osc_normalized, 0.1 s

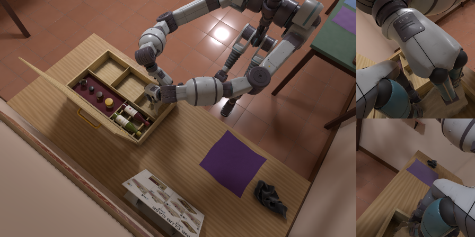R 747 -242 1006, 1 0 -100, 4 100 0, 0, tips 19 44 154, 30 61 154, 6 61 154. L 839 -244 1007, 0 0 -100, 4 100 0, 0, tips 22 -44 154, 29 -63 155, 6 -64 155. Base. Camera 1327 168 2197, -37 -18 -91, -59 81 8

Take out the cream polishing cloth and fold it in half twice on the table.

[0.000, 0.000, 0.000, 0.000, 0.000, 0.000, 1.00, 0.000, 0.000, 0.000, 0.000, 0.000, 0.000, 0.000, 0.000, 0.000, 0.000, 0.000, 0.000, 0.000, 0.000, 0.000, 1.00, 0.000, 0.000, 0.000, 0.000, 0.000, 0.000, 0.000, 0.000, 0.000, 0.000, 0.000, 0.000]
